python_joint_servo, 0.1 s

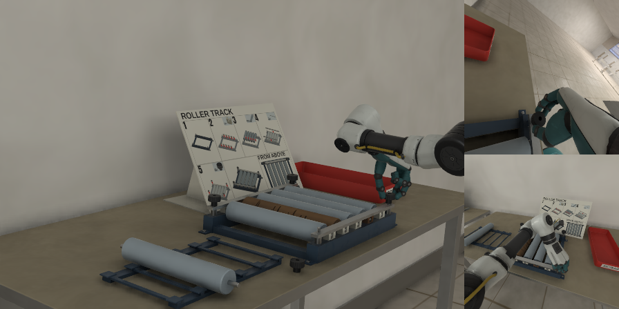R joints 41 31 45 -11 -107 112, 412 -604 94, 0 0 -100, -76 -65 0, 22, tips 15 27 124, 25 65 125, 6 65 125, -10 40 61, -21 39 55. Torso joints 430. Base. Camera 101 1214 532, 38 -90 -19, -92 -40 5
arm.servo_j([0.724, 0.542, 0.793, -0.196, -1.872, 1.961])
arm.gripper.move(0.022)
arm.move_thumb(0.015, 0.027, 0.124)
arm.move_index(0.025, 0.065, 0.125)
arm.move_middle(0.006, 0.065, 0.125)
arm.move_ring(-0.010, 0.040, 0.061)
arm.move_little(-0.021, 0.039, 0.055)
torso.move(0.430)
base.move(0.000, 0.000, 0.000)

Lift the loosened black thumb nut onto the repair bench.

arm.servo_j([0.726, 0.542, 0.790, -0.196, -1.869, 1.961])
arm.gripper.move(0.007)
arm.move_thumb(0.020, 0.066, 0.106)
arm.move_index(0.021, 0.043, 0.117)
arm.move_middle(0.005, 0.044, 0.115)
arm.move_ring(-0.010, 0.040, 0.059)
arm.move_little(-0.020, 0.040, 0.054)
